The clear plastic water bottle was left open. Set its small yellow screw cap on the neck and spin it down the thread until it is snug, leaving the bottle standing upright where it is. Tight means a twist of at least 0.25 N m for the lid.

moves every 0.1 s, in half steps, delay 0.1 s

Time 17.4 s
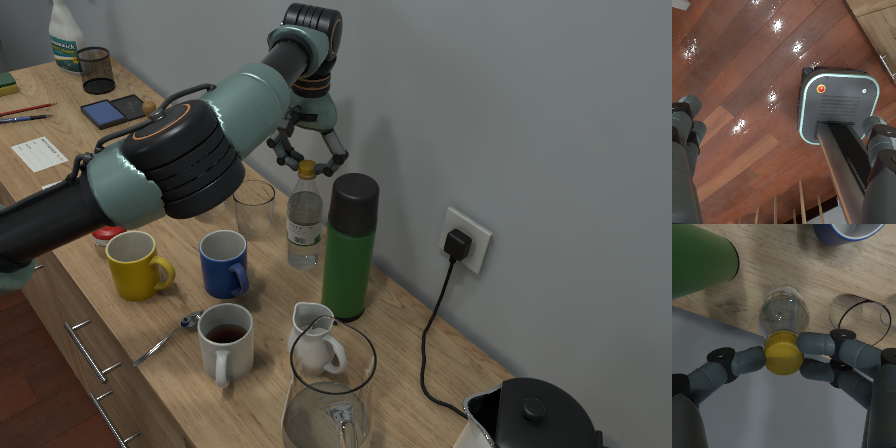C540 R501638452500600502410500543022t500478629i512517629m488519630e471586377 L264655438498600499600502494126t500575645i512426647m488426647e213581379

R503506497t500515492i500488495m500487495
R501502496497500500500t500505498i500496499m500495499
R501500496t500499500i500501500m500501500
R503504497t500498500i500502500m500502500
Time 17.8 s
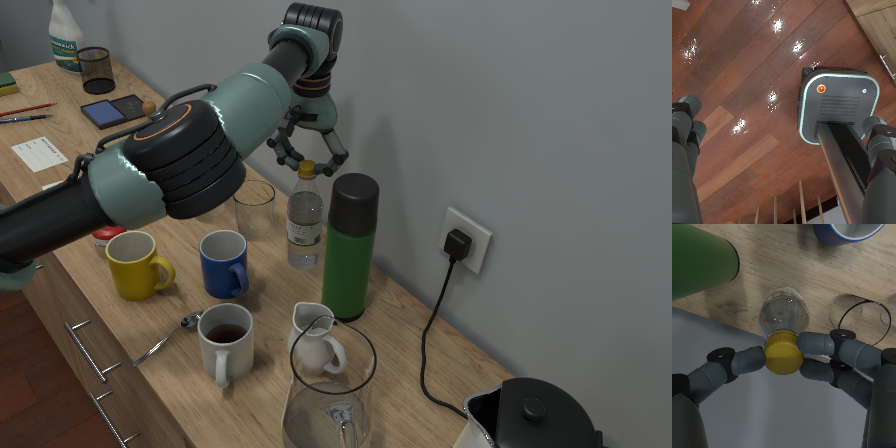C540 R501638452500600501410500543023t500478630i512517629m488519630e471586377 L264655438498600499600502494126t500575645i512426647m488426647e213581379

R501518499t500496500i500503500m500503500
R501536499t500495500i500504500m500504500
R503556500t500489501i500513501m500513501
R504568498t500487507i500521513m500521512
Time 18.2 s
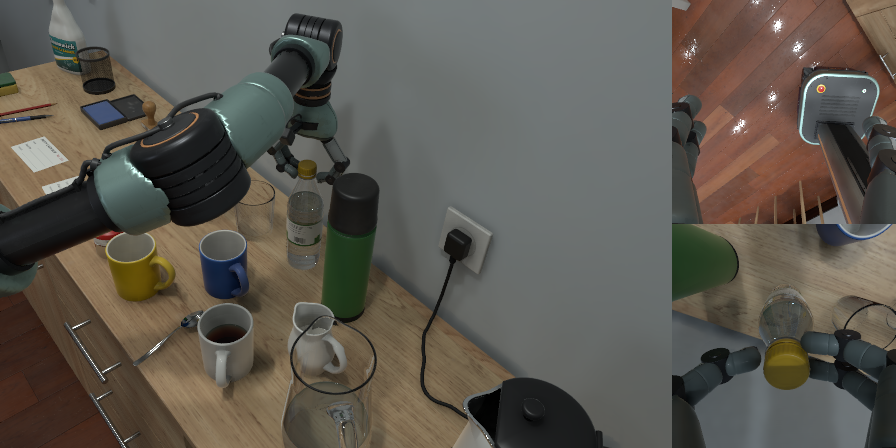C540 R502643452500600501410500543031t500473629i512521630m488523630e472588377 L264654438498600499600502494126t500575645i512426647m488426647e213581379

R501566499t500482515i500523517m500522516
R500554497t500486514i500516513m500514513
R498538496i500508505m500506505
R499526499
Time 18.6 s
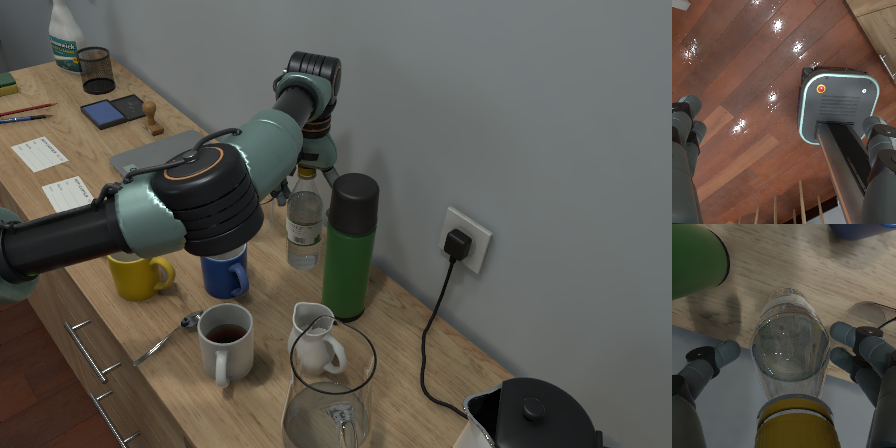C540 R502656452500600500410500543075t500454644i512545646m488547646e476597375 L264654438498600499600502495126t500575645i512426647m488426647e213581379

R499520499i500501501
R499526501t500499499
R502534504
R504540504
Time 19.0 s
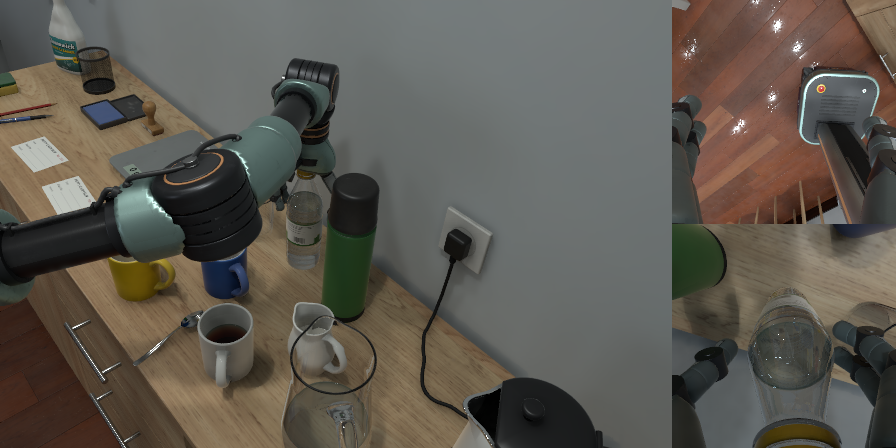C540 R502658452501600501410500543077t500452645i512547647m488547646e477599375 L263655438498600499600502494126t500575645i512426647m488426647e213581379

R504548504
R503554505499502501500
R503554505497512500500
R504554504496526502500
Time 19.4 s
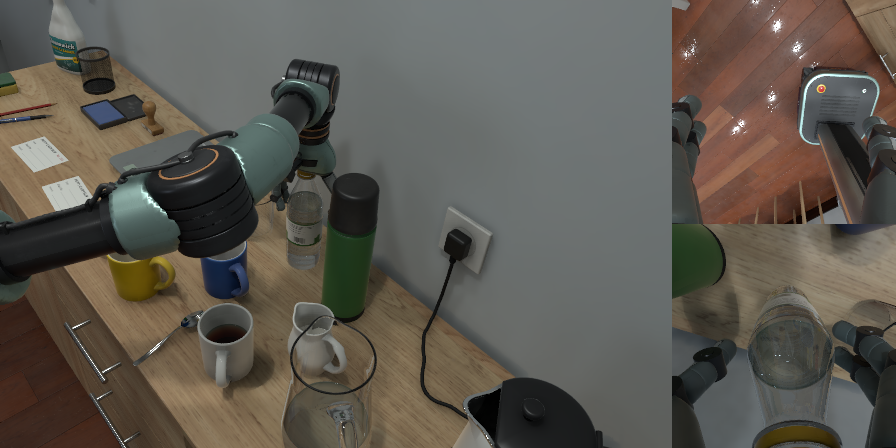C540 R502658452501600502411500545078t500452645i512547647m488547646e477598376 L263655437498600499600502495126t500575645i512426647m488426647e213581379

R503554505497542503500
R503554505497554503500
R503554505496558502500
R504554504496560502500
